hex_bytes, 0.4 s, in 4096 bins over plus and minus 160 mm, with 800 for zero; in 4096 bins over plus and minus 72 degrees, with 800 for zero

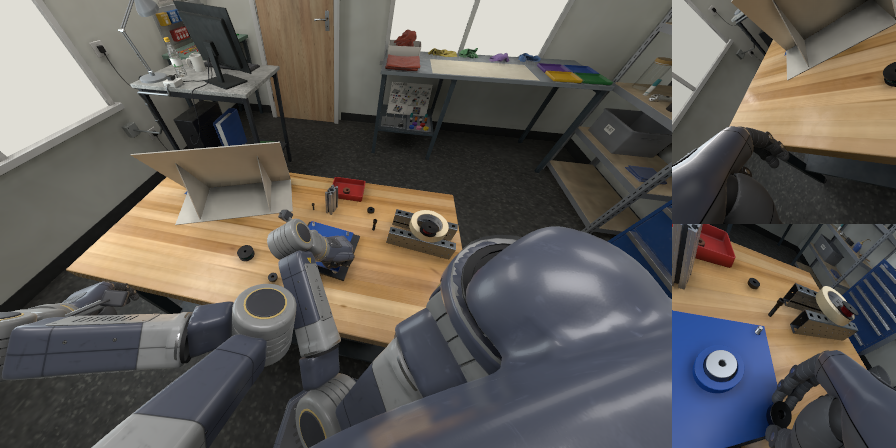R -2 573 342, 0 100 0, 84 0 54, 20, tips 15 28 125, 23 64 125, 6 64 126, -10 43 56, -22 42 51. L -437 495 166, 0 100 0, 50 0 -87, 73, tips 15 -3 125, 24 -91 126, 6 -91 126, -10 -40 66, -21 -39 60. Base. Head -30 50. Camera 1437, 0 76 65, 100 0 0

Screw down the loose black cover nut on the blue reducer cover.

7FD8057FC8007FE7C8CD27E670084880887C81E8048738258008008008008008008008008008008008003D3800800800800800800800800800800800800800800800800800800800800
